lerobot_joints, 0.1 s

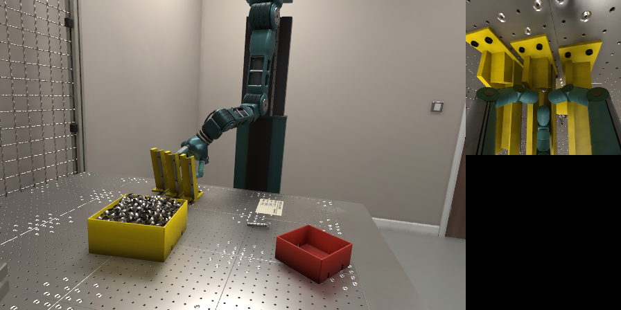R joints 16 -1 87 -43 -71 -37, 452 -198 62, 62 -28 -73, 63 74 25, 19, tips 0 -18 136, 15 9 136, -16 9 136. Torso joints 811. Camera 1336 166 328, -96 -20 -19, -21 98 6
{"j1.pos": 16.5, "j2.pos": -1.5, "j3.pos": 86.9, "j4.pos": -42.7, "j5.pos": -71.1, "j6.pos": -37.2, "grip.pos": 13, "thumb_x.pos": 0.0, "thumb_y.pos": -17.8, "thumb_z.pos": 135.9, "index_x.pos": 15.4, "index_y.pos": 8.9, "index_z.pos": 136.1, "middle_x.pos": -15.5, "middle_y.pos": 9.0, "middle_z.pos": 136.1, "t1.pos": 811.4}

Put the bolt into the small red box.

{"j1.pos": 16.4, "j2.pos": -3.2, "j3.pos": 90.2, "j4.pos": -42.4, "j5.pos": -72.2, "j6.pos": -38.2, "grip.pos": 13, "thumb_x.pos": 0.0, "thumb_y.pos": -18.0, "thumb_z.pos": 136.0, "index_x.pos": 15.7, "index_y.pos": 8.8, "index_z.pos": 136.1, "middle_x.pos": -15.9, "middle_y.pos": 8.9, "middle_z.pos": 136.1, "t1.pos": 811.4}
